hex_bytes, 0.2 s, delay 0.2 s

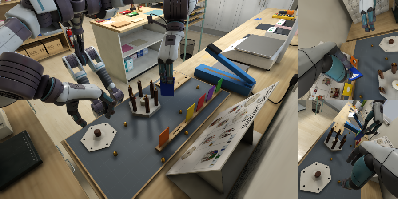R -214 396 377, 0 100 0, 82 0 57, 62, tips 21 17 153, 30 99 155, 5 99 155. L 45 360 534, 1 100 0, 20 0 98, 0, tips 22 -47 153, 31 -64 155, 5 -65 154. Base. Camera 610, -4 66 75, 100 7 0

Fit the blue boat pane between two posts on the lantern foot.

8008008008008008007AA80080080080080080080080080089C8957F57F67F49BAFFF800800800800800800800800800800800800
